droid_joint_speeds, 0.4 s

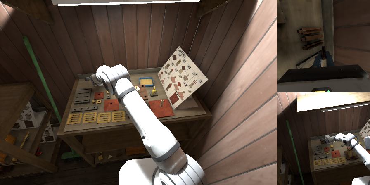R joints -32 62 67 -88 24 16, 818 365 71, 80 3 -60, 59 3 80, 16. Torso joints 530. Head -6 46. Camera 4 142 722, 69 -7 -72, -10 -100 0

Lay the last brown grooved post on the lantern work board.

[0.00, 0.02, 0.00, -0.04, 0.00, 0.05, 0.89, 0.000, 0.00, 0.00]
